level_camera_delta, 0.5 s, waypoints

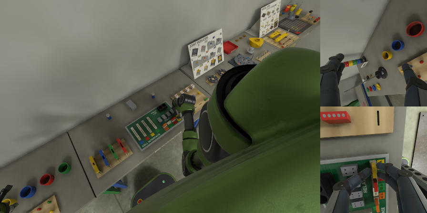R 127 877 489, 7 99 -9, 62 -12 -78, 10, tips 0 -13 144, 12 14 146, -12 14 146. L -673 679 -27, -75 62 22, 60 78 -17, 126, tips 0 75 145, 12 -74 147, -12 -74 147. Base. Head -37 57. Camera 927, 0 84 54, 100 0 0

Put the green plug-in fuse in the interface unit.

R539465526501500500511t500495501i500505500m500506500 L500500500 E501500
